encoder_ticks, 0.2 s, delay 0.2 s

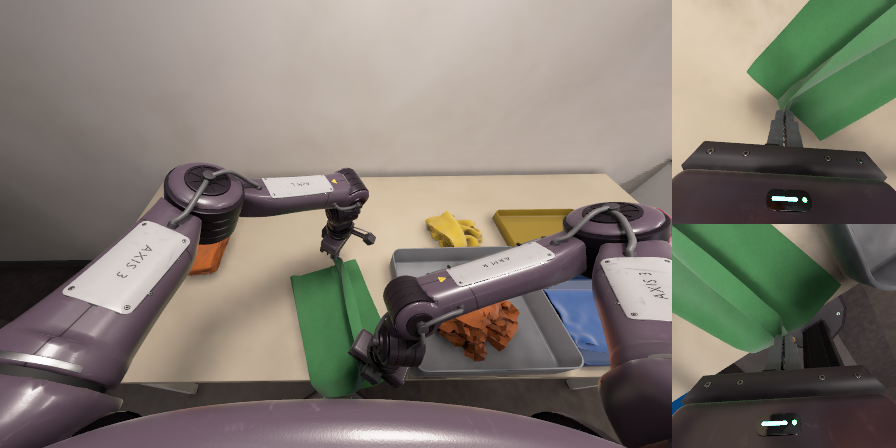R joints 78 34 -118 131 -59 -30 31, 233 -80 87, 0 17 -99, -54 -83 -14, 2. L joints 85 -4 -117 55 -70 8 32, 535 -6 87, 0 10 -99, -86 50 5, 2. Torso joints 815. Base. Head 0 50. Camera 131 -17 725, 64 1 -77, 0 -100 -1
2936,2435,706,3542,1382,1706,2405,2,3016,1999,719,2673,1256,2139,2409,2,815,0,0,2048,2049,2618

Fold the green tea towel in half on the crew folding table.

2955,2360,764,3548,1329,1751,2507,0,3062,2058,727,2757,1217,2140,2415,0,823,0,0,2048,2048,2618
